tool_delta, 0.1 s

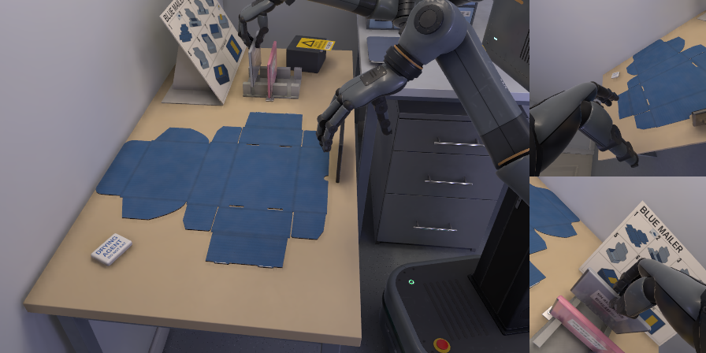R -48 553 1311, -2 100 3, -100 -2 -2, 2, tips 18 36 123, 24 56 125, 6 54 124, -13 52 121. L 150 467 700, 0 100 0, 99 0 14, 96, tips 17 13 122, 29 -106 123, 6 -107 125, -18 -107 121. Base. Camera 699, -2 63 78, 100 3 0

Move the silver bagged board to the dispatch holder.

R500502501500500500498t503531485i498478489m500491495r500495498 L500500500 B500500500
